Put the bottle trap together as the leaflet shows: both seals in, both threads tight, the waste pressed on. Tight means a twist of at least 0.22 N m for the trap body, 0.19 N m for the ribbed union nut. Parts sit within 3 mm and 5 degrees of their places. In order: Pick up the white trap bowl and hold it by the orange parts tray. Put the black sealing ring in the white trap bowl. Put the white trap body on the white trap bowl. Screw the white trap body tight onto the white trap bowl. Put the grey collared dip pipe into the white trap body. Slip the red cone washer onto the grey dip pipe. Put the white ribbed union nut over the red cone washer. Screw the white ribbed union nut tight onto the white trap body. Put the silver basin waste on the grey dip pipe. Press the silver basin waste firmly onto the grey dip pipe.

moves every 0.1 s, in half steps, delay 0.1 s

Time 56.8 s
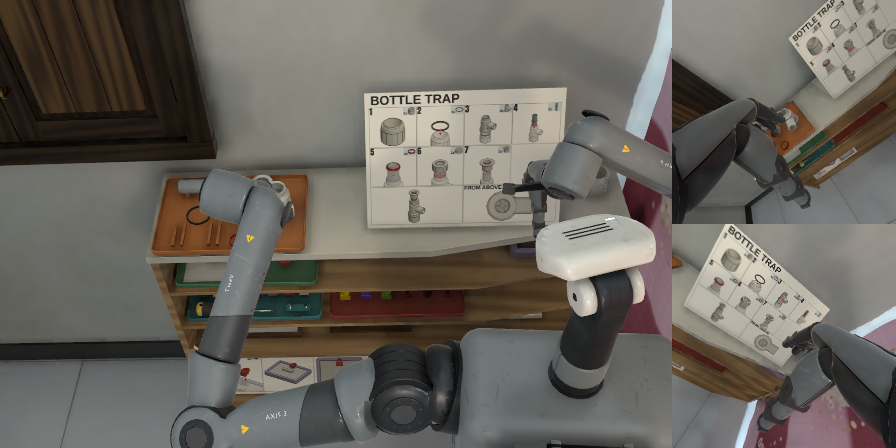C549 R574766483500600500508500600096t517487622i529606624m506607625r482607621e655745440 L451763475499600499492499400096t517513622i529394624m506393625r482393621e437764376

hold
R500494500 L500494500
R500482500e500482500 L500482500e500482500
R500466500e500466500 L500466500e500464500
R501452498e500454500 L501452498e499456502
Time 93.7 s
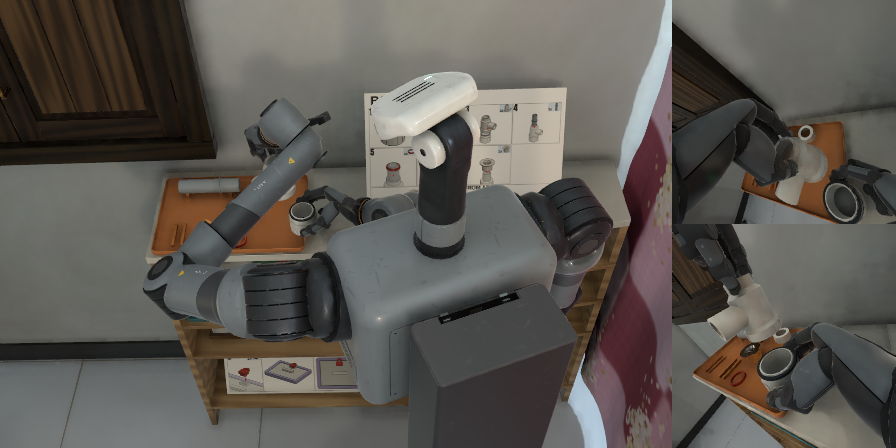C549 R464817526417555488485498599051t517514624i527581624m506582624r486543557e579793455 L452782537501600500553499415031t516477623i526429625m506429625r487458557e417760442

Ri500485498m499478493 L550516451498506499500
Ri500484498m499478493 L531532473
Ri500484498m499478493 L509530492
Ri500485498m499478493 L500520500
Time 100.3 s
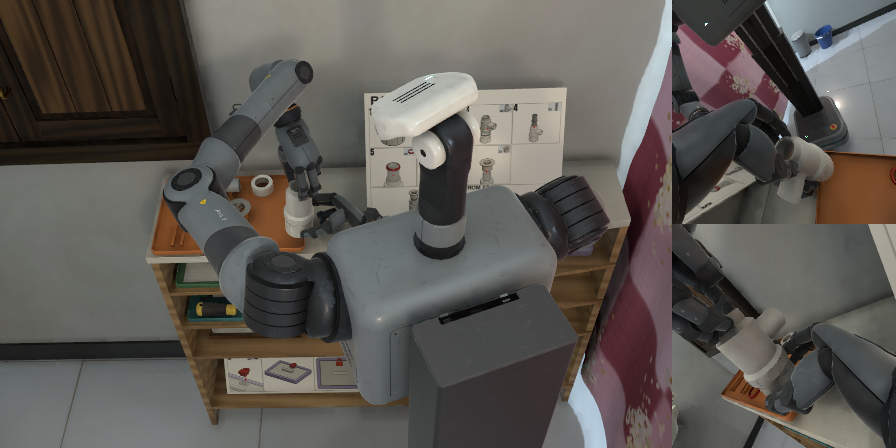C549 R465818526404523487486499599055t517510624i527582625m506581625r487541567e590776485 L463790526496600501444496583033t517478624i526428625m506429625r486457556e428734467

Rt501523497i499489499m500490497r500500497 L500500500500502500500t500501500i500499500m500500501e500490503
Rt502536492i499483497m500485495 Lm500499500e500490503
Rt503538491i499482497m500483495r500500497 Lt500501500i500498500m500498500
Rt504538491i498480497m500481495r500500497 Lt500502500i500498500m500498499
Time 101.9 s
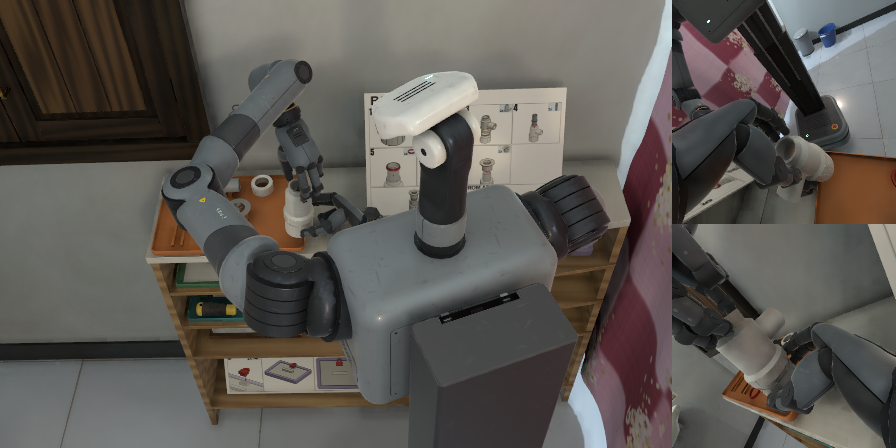C549 R465818526404523487486499599051t516512624i527580625m506579625r486542557e591776485 L464790527495600501438496578051t517487624i527420625m506420625r487460567e428733467

R498498499502500494500 L493500496504388498500
R498498496501500493500 L491498495504384495500
R498496499500500494500 L493498496504384495500e425496409
R501498498500500494500 L497498497503386497500e435484410
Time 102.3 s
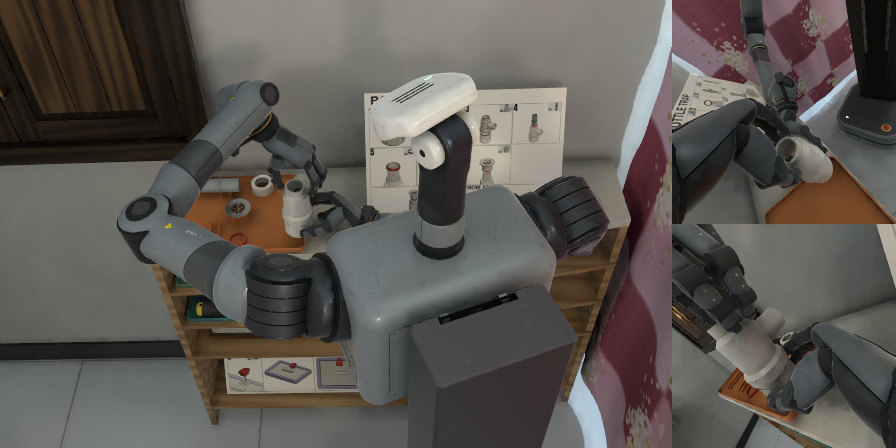C549 R464817526405528487486499599051t516512624i527580625m506579625r486542557e591779482 L462791527496600500400496507051t517487624i527420625m506420625r487460567e412734452

L500500497503394497500
L498500496504404498500
L498500496504408498500e477512444
L500500497503406497500e493566449
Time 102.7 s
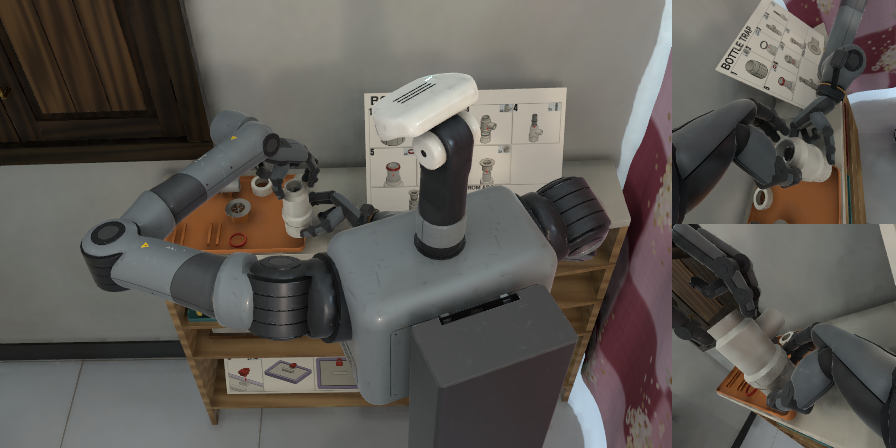C549 R464817526406530487486500599051t516512624i527580625m506579625r486542557e591781479 L461790526496600499423496436051t517487624i527420625m506420625r487460567e401731436

L501500498503402497500e516608463
Rt506538490i498480496 L500500500503394500500e530606483
L500498500503386503500
L502498501503384503500
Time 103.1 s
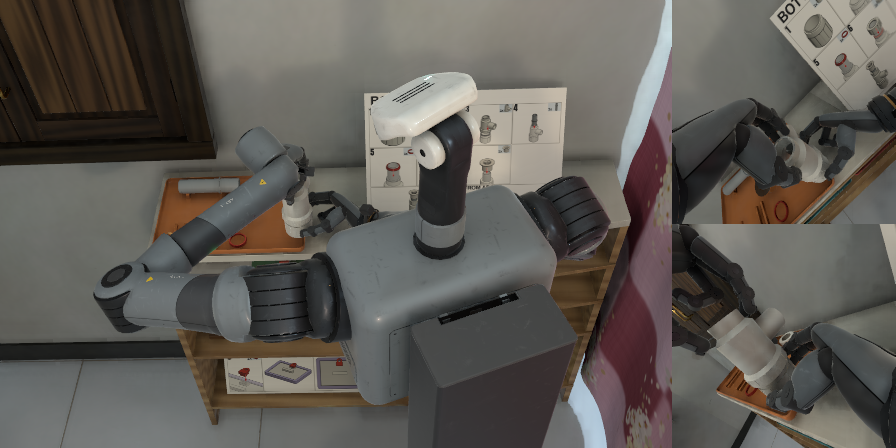C549 R464817526406530487486500599051t517512624i527580625m506579625r486542557e591781479 L461790526499600498499498400051t517487624i527420625m506420625r487460567e405752430

L502500501502382501500t500496500i500504500m500504500
L500500503502382501500t500490500i499509500m500510500
L502498501502398504500t500495500i500502500m500503500e572534567
R500500500 L503498500500442503500t499500500i500501500m500501500
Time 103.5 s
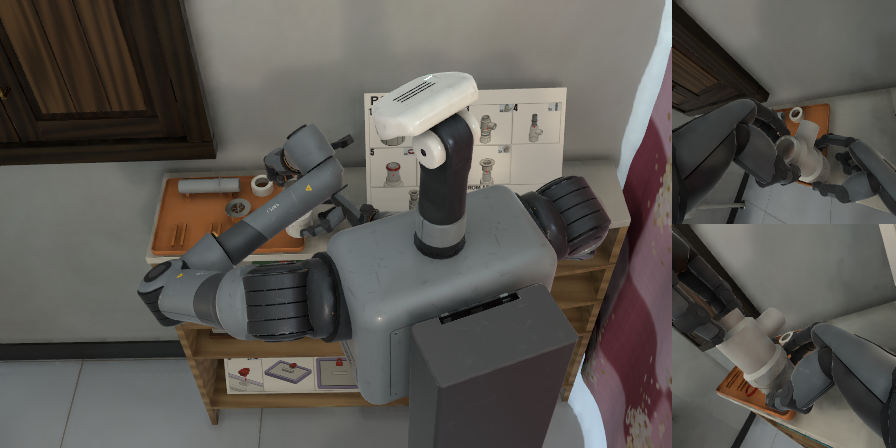C549 R464817526406530487486500599051t517512624i527580625m506579625r486542557e591781479 L461790527501600499567498426039t517481624i526425625m506426625r487460567e416761439

L501498498500496503500t500498500i500504500m500504500
L497500497499558502500t500496500
L497502497499600502500i499505500e427462438
L498500496500618500500t500495499i500503499m500502499
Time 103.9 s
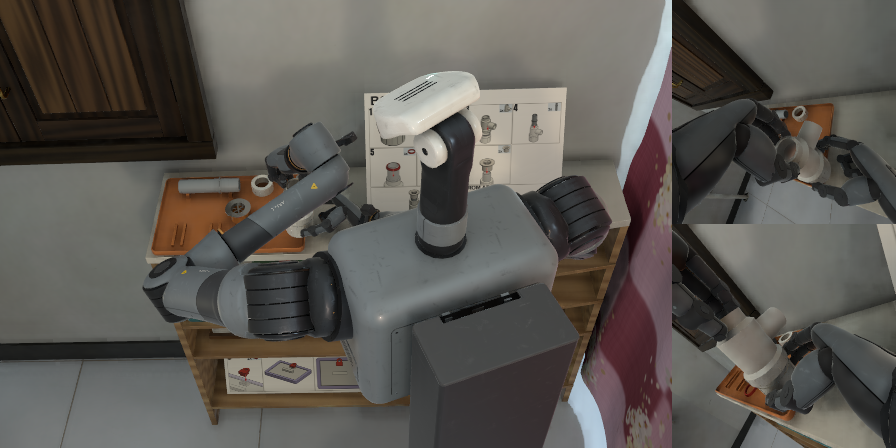C549 R465818526406530487486500599051t517512624i527580625m506579625r486542557e591780479 L461790527500600498557499418035t517480624i526427625m506429625r487460567e417761441

L501500496498620499500t501482496i499510498m500507497r500500498
L501500498500616497500t502472491i499515496m500512495r500500497
L502500501500612497500t501474493
L500500500501606498500t501476493m500513496r500500497
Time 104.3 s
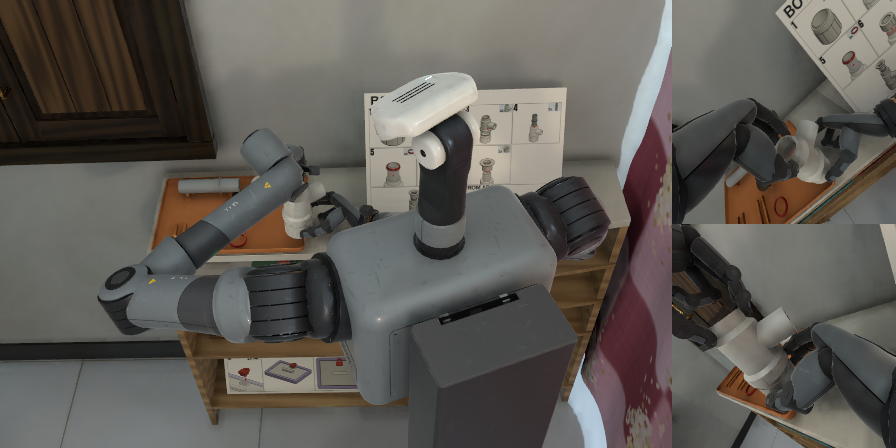C549 R464817526406530487486499599051t517512624i527580625m506579625r486542557e591781479 L461791526498600499465498406032t517477623i526427625m506430624r487460564e402747429

L498500499500602497500t502478494m500512496r500500497
L498500499498602499500t503479495i499513497m500511497
L502500501498604499500t503481495m500510497r500500497
R502498501500500500500 L503500500498606499500t502483496i499511498m500509498
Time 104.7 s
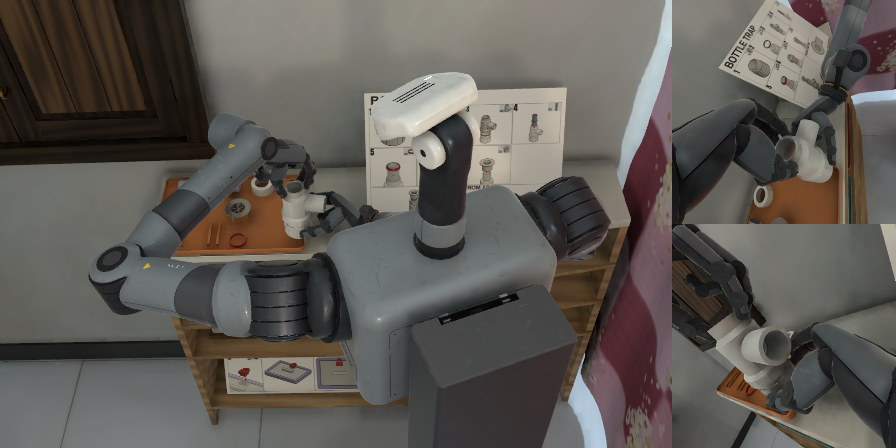C549 R464817526406530487486499599051t516512624i527580625m506579625r486542557e591781479 L461791526498600500414498448032t516478623i526428625m506430624r487460561e402742433

L501500498497614500500t502484496m500508498r500500497
L501500498497618500500i499510498r500499497
L501500498497620500500t501485497m500507498
L501500498499622502500t501491498i500506499m500504499r500499500e579476589
